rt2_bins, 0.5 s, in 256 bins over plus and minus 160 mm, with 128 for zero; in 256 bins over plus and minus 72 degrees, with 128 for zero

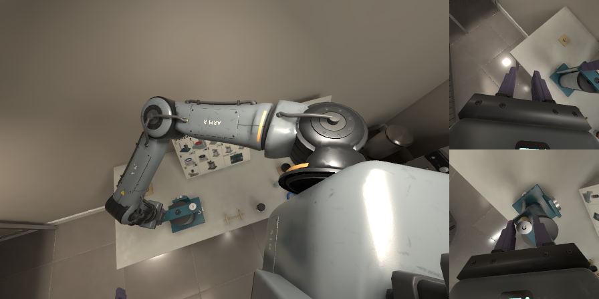R 462 -67 245, 0 0 -100, 3 -100 0, 38. L 470 197 344, 55 -21 -81, -36 -93 0, 34. Camera 174 -61 1050, 10 -43 -90, -97 -22 0

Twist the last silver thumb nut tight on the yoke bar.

0 129 128 128 128 128 228 153 128 128 128 128 128 128 162
